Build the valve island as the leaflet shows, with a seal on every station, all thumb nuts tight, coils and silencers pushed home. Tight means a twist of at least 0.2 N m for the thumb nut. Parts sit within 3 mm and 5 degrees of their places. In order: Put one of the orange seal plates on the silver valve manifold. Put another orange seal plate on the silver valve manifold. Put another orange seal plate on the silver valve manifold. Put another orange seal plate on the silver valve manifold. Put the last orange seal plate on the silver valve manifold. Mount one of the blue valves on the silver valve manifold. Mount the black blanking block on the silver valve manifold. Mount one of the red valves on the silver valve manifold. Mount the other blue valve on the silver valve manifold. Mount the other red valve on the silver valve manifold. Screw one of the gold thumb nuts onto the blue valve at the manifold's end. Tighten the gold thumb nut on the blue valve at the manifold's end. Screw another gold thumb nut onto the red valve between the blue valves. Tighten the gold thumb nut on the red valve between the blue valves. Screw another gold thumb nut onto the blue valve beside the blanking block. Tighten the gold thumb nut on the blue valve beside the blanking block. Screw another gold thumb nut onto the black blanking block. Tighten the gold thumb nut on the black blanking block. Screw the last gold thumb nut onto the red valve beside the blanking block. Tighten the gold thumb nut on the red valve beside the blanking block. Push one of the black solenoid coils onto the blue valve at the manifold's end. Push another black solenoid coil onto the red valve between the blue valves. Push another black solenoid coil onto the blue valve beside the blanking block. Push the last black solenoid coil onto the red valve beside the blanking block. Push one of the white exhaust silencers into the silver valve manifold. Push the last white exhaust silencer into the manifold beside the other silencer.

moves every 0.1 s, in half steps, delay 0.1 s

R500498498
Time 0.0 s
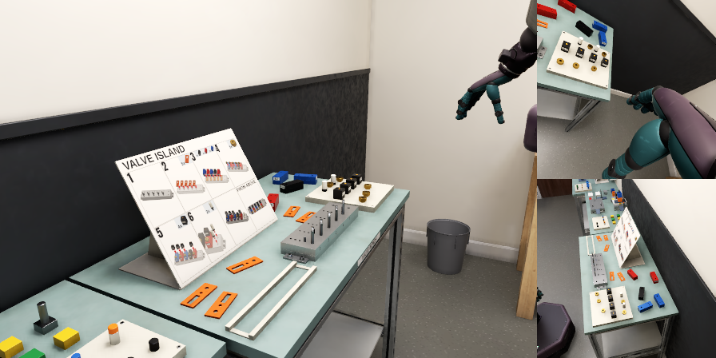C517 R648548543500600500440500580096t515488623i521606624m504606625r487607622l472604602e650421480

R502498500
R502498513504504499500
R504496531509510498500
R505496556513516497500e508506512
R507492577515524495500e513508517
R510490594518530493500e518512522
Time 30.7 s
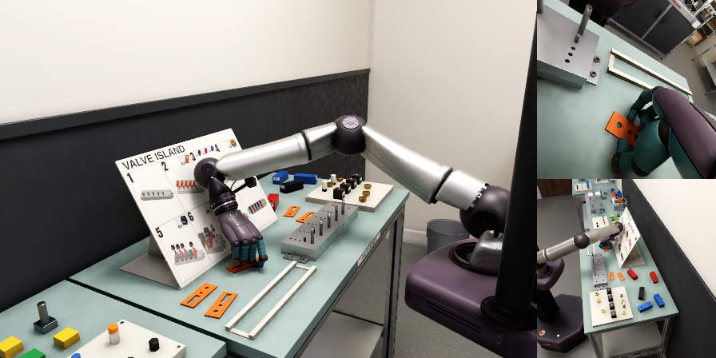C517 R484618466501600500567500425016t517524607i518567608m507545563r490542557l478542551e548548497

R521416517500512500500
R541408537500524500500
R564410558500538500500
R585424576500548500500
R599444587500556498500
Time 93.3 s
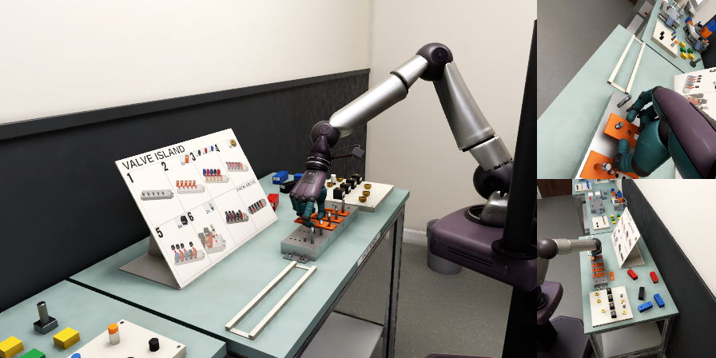C517 R525604488506600497445501416017t516524608i518566609m507545563r490543556l478542551e609508534

R502512500
R502512500
R502514500
R502514500
R504514501
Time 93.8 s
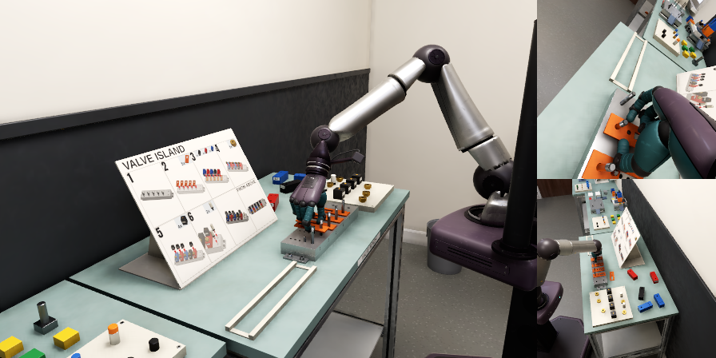C517 R525607488506600497445501416017t516524608i518566609m507545563r490543556l478542551e607510535

R504512499
hold
hold
hold
hold
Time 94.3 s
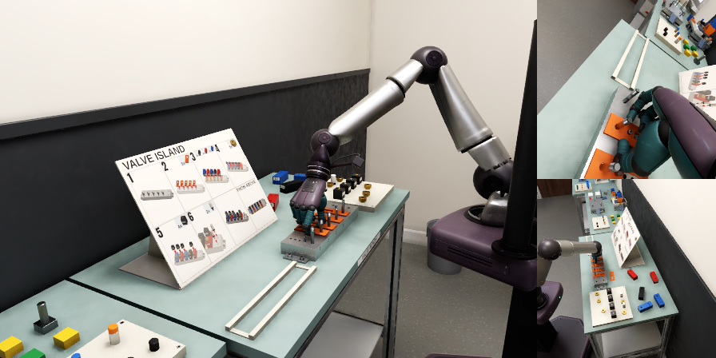C517 R525609488506600497445501416017t516524608i518566609m507545563r490543556l478542551e606510536

R502498500t499503498i501494497
Rt501500500i500499500
R502496500t500498500i500502500
Rt500495501i500504500
Rt499495500i499507500m500500501
Rt500499499i499505499m500499505r500498503l500500503
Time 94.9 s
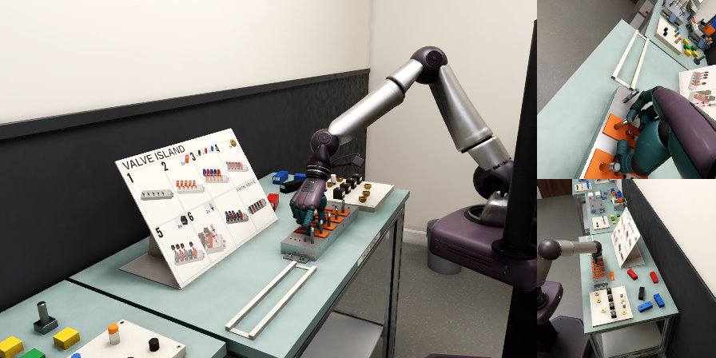C517 R525609488506600497445501416021t516521608i518568609m507545563r490543556l478542551e606510536

Ri499503499
Rm500499504
Rt500501499r500500502l500499501
hold
R502496498t500501500
R502488498m500500502r500500502l500500501e504494491
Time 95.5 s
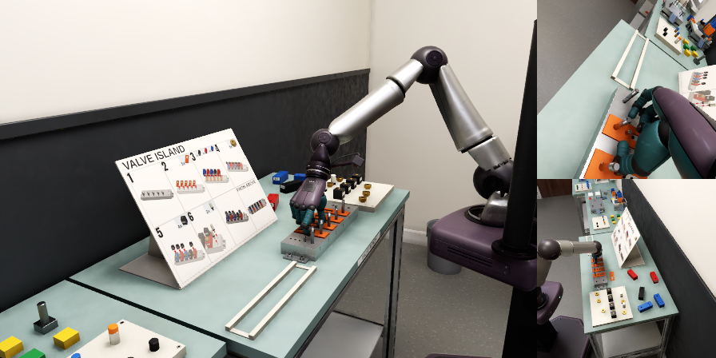C517 R525609488506600497445501416022t516521606i517573608m507544568r490541560l478541554e606510536

R504478501m500500504r500499503l500500502e509490487
R504470503m500500505r500498503l501498503
R505470513t499490505i498511507r500499503l501498503
R509478535t499486513i498518517l501499503
R516488564502498502500t501482516m500500501r500500502
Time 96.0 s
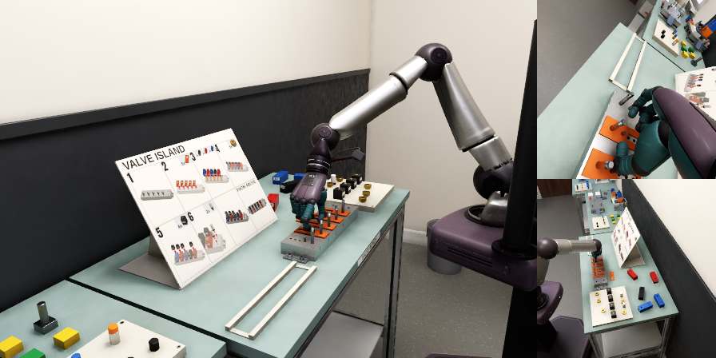C517 R526604490506600497446501416034t515514613i515583617m507543573r490540564l479539558e609508534

R523494599504496503500t501490511r500500502l500500502
R528498624505496503500t500493506i501501502r500501501
R531500641505496503500t500498502
R532500645505496503500t499499501
R533500650505496503500
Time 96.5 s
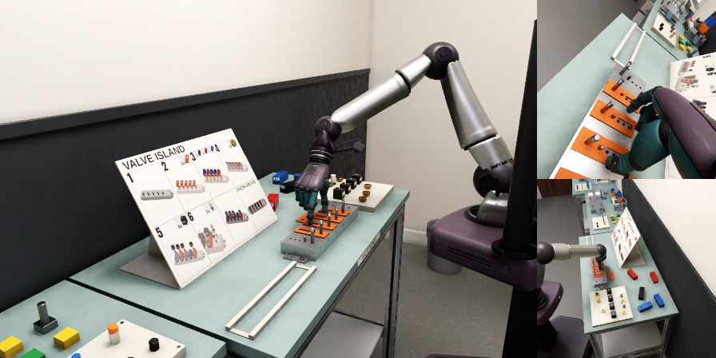C517 R530604510504600500447502415050t516502625i515591625m507543574r490540566l479539560e615508539

R532498643504496503500
R530498633504496503500
R526498605504496503500
R518500573
R512500541
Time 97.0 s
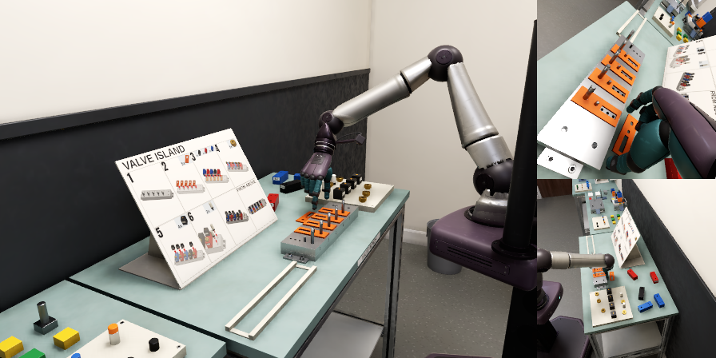C517 R535604536501600502449502414050t515502625i515591625m507543574r490541566l479539560e621510547

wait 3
R502498500
hold
hold
R502502500
R502506500
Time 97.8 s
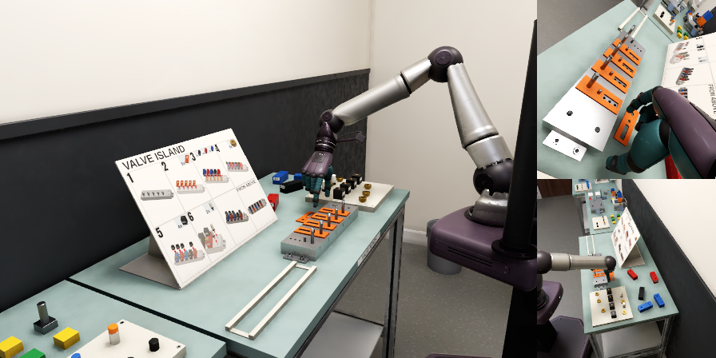C517 R536604540501600503450503414050t515502625i515591625m507543574r490541566l479539560e622511549

R502520500
R502534500
R502544500
R502546498
R502536498
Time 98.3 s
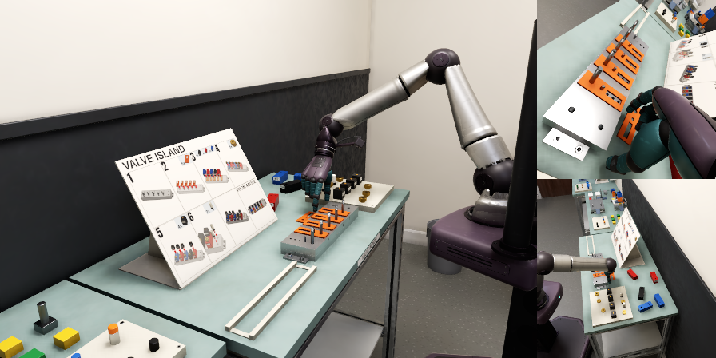C517 R536608540502600503450503414050t515502625i515591625m507543574r490541566l479539560e621512551

R502524498
R500512502
R493504507
R485500513
R478498518
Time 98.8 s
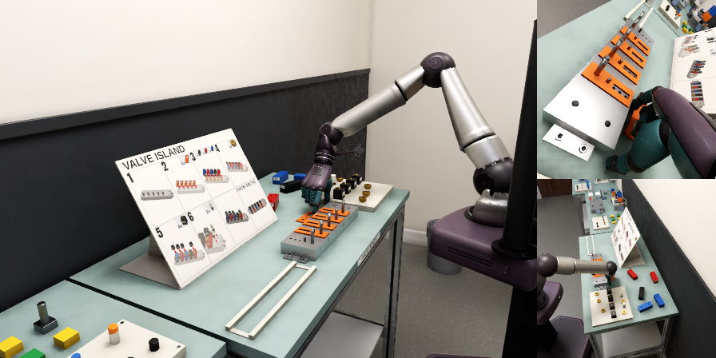C517 R535614540502600503450503414050t515502625i515591625m507543574r490541566l479539560e619515553

R474500519
R471498521
R476498518
R481498512
R490498508
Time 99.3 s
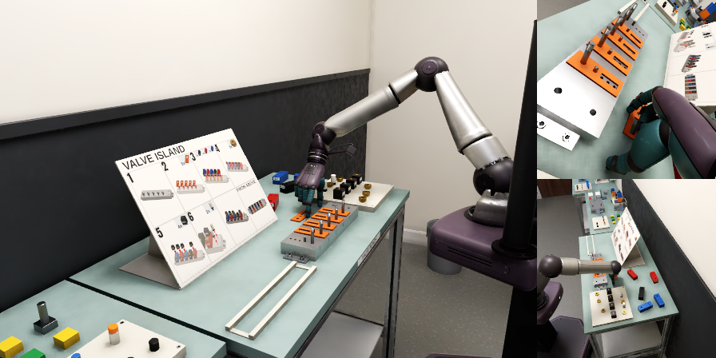C517 R530614544502600502450503414050t515502625i515591625m507543574r490541566l479539560e615518555

hold
hold
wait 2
R502492500
R502484500
R502474498500502500500
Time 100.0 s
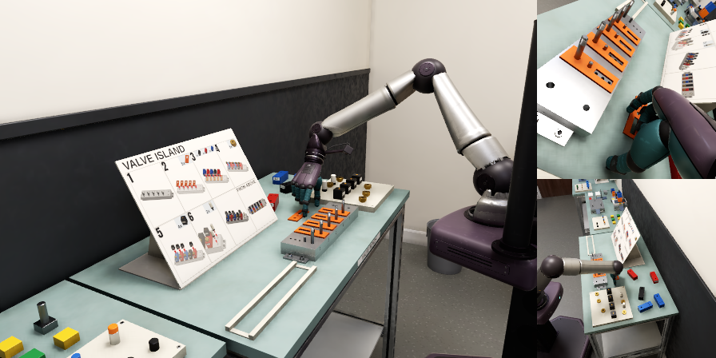C517 R528613545502600503450503414050t515502625i515591625m507543574r490541566l479539560e614518555

R500470498500508500500t500501499i500496496
R497476495500524500500t500506494i500488483
R491484492500544500500t500510487i501488483
R486492487500568502500t501511483i501492487
R483496484500588502500t501509487
